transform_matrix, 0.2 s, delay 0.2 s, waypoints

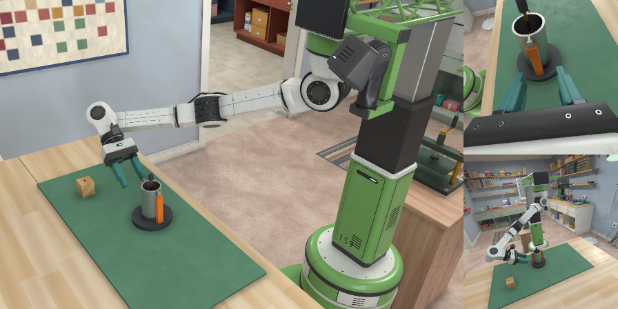R 752 -303 93, 0 82 -57, 100 0 0, 50. Base. Camera 1248 676 840, -57 -64 -51, -77 63 7
matrix: 0.000 1.000 -0.001 0.752 0.574 0.001 0.819 -0.303 0.819 -0.001 -0.574 0.093; gripper: 0.050
base: 0.000 0.000 0.000

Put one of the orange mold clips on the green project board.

matrix: 0.008 1.000 -0.002 0.750 0.572 -0.003 0.820 -0.296 0.820 -0.008 -0.572 0.089
base: 0.000 0.001 0.000
